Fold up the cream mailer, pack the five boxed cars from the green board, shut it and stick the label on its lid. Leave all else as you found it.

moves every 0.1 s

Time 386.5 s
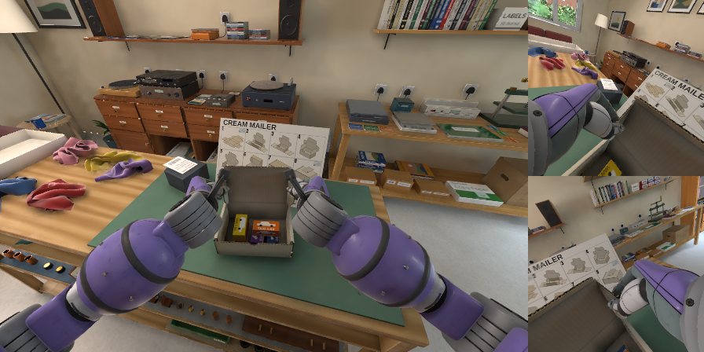C537 R522590352453561563580500560001t517540624i519558627m504553625r488549620e583588269 L475590351544562565582502443002t517460624i516442625m503445625r488452620e418589265 E500538

R500500496500494501500t498498500i496500499m500501500r500503500e512495497 L496502500499509498500t501501500m500498500r500498500
R503501496500495501500t498498499i498500499m500502499r500503500 L492502501499510499500t500501499i499498500m500497500r500497500
R506501497499494500500t499497499i499500499m500502499r500504500 L490501502500511499500t500502499i500498500m500497500r500497500
R507501498499493500500t499493500i500507499m500507500r500509501 L489500502500511499500t499507500i501493500m500493500r500490501
R507500498500493500500t500487501i502513499m500513500r500510500 L490500502500511500500t499513500i502488499m500489500r500488501
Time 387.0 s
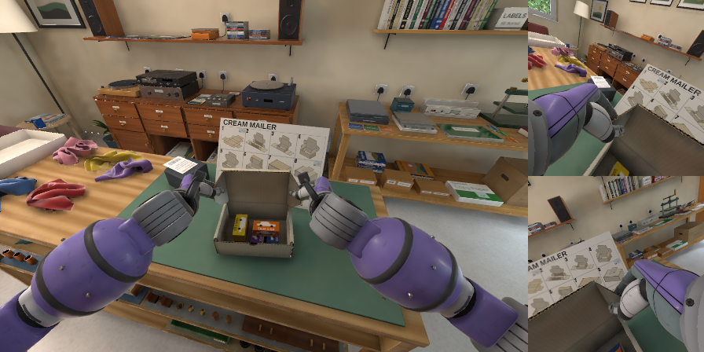C537 R524591350446562557573500568012t515534623i516563626m504560625r488557621e591585266 L470590352556561555570500429013t517465624i516436625m503439625r488443620e407584260 E500538

R507499498500493500500t500486501m500513500r500513501 L490499503500511500500t498514501i503487500m500489501r500484501
R508498498500493500500t500491501i503507500m500509500r500509500 L489497501500510500500i504494500m501492500r499488501
R511494495500494500500i503502500r499509501 L485493498500509500500i503500500r499492501
R516486489500495500500 L480487493500507500500i502502500m501498500e473474488
R520484489500493499500t500499500 L477484493500510501500t500501500e472469487
